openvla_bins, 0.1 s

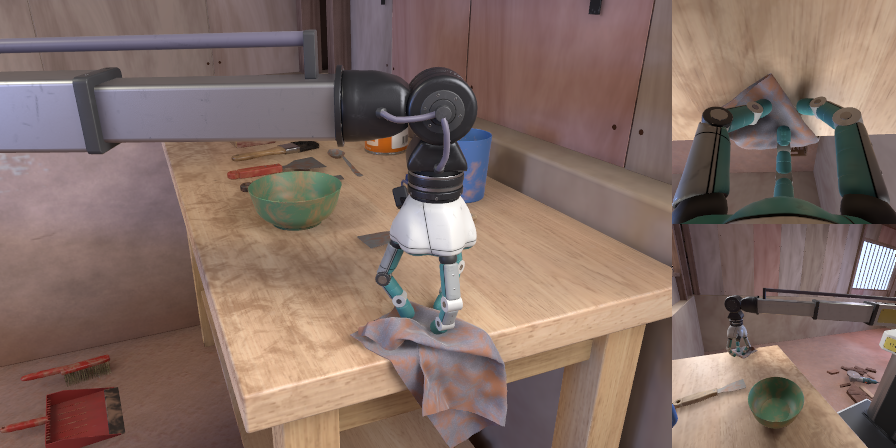R 111 105 668, 2 92 39, 97 7 -22, 34, tips 0 -25 146, 22 13 147, -22 12 147. Camera 378, -3 -92 -39

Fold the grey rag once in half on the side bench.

128 128 128 128 128 128 69 128 128 128 128 128 128 128 128 128
